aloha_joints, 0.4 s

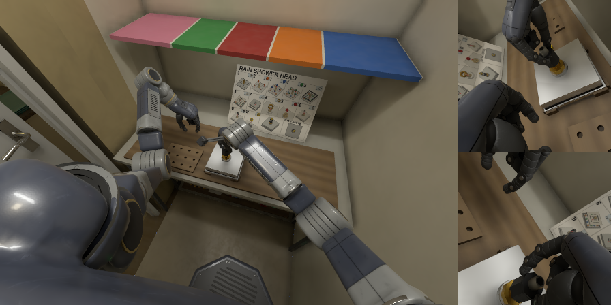R joints -25 52 -44 60 15 -66 30, 513 218 127, 3 1 -100, 82 57 3, 5, tips -1 33 125, 31 62 126, 7 45 69, -10 42 61, -21 40 56. L joints 34 54 -1 53 39 -112 -93, 528 385 155, 0 0 -100, -31 95 0, 20, tips 15 -22 124, 15 -72 125, 6 -43 74, -10 -40 66, -21 -39 60. Torso joints 655. Camera 103 31 689, 56 23 -80, 39 -92 0
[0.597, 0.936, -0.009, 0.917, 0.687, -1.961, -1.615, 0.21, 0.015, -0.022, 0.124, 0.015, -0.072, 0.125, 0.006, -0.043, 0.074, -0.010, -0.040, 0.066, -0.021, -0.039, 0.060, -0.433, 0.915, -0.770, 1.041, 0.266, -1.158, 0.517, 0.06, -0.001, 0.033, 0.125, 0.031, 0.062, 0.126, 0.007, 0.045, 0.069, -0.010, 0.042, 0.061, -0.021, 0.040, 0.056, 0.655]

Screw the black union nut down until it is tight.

[0.597, 0.935, -0.009, 0.917, 0.687, -1.961, -1.616, 0.20, 0.015, -0.022, 0.124, 0.015, -0.071, 0.125, 0.006, -0.043, 0.074, -0.010, -0.040, 0.067, -0.021, -0.039, 0.059, -0.433, 0.916, -0.770, 1.040, 0.267, -1.158, 0.517, 0.00, 0.013, 0.038, 0.123, 0.021, 0.058, 0.123, 0.007, 0.045, 0.068, -0.010, 0.042, 0.060, -0.021, 0.041, 0.056, 0.655]
